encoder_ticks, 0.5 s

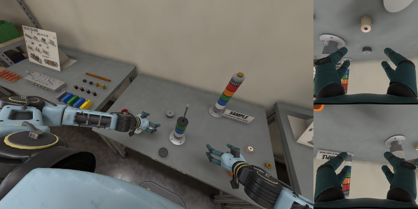R joints 47 71 -92 136 5 -48 -20, 402 -158 153, 63 29 -72, -42 91 0, 80, tips 19 -48 131, 19 48 131, -19 48 131, -19 -48 131. L joints 36 71 -82 122 8 -34 -27, 434 206 105, 61 -29 -73, 43 90 0, 81, tips 18 48 131, 19 -48 131, -19 -48 131, -19 48 131. Torso joints 755. Base. Camera 122 31 710, 57 26 -78, 41 -91 0
2588,2857,996,3594,2100,1506,1822,80,19,-48,131,19,48,131,-19,48,131,-19,-48,131,2463,2860,1116,3440,2143,1658,1738,81,18,48,131,19,-48,131,-19,-48,131,-19,48,131,755,0,0,2048

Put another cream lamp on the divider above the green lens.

2513,2977,1004,3543,1977,1606,1969,80,19,-49,131,19,49,131,-19,48,132,-19,-47,132,2463,2860,1116,3440,2143,1657,1738,80,18,48,131,19,-48,130,-19,-47,131,-19,47,131,755,0,0,2048
